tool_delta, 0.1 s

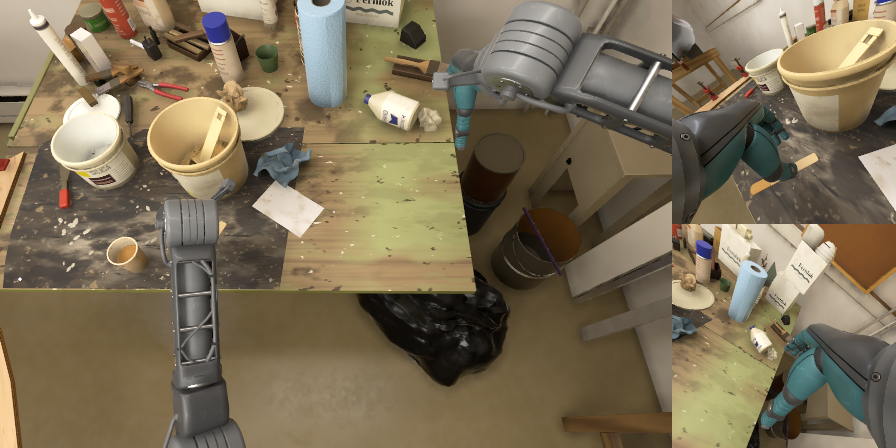R 170 478 438, 0 100 0, 1 0 100, 96, tips 15 -12 123, 21 106 124, 4 106 125, -13 107 122. L -299 706 371, 10 98 18, 87 0 -49, 40, tips 15 -20 124, 22 -74 125, 4 -74 125, -12 -75 122. Base. Camera 1587, -3 89 46, 100 4 0

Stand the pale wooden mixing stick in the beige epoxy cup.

R500500500 L503500503500483502500t500501500i500500500m500500500r500500500 B500500500
